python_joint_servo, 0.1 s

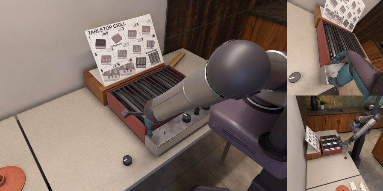R joints -96 65 -43 117 11 20 97, 343 236 151, 0 -1 -100, 79 -62 0, 55, tips 15 12 124, 23 81 125, 6 82 125, -10 40 66, -21 39 60. Torso joints 868. Base. Camera -126 641 833, 61 -48 -64, -62 -79 1
arm.servo_j([-1.681, 1.139, -0.759, 2.033, 0.195, 0.350, 1.692])
arm.gripper.move(0.055)
arm.move_thumb(0.015, 0.012, 0.124)
arm.move_index(0.023, 0.081, 0.125)
arm.move_middle(0.006, 0.082, 0.125)
arm.move_ring(-0.010, 0.040, 0.066)
arm.move_little(-0.021, 0.039, 0.060)
torso.move(0.868)
base.move(0.000, 0.000, 0.000)

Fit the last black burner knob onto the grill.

arm.servo_j([-1.688, 1.157, -0.735, 2.003, 0.144, 0.247, 1.623])
arm.move_thumb(0.015, 0.011, 0.124)
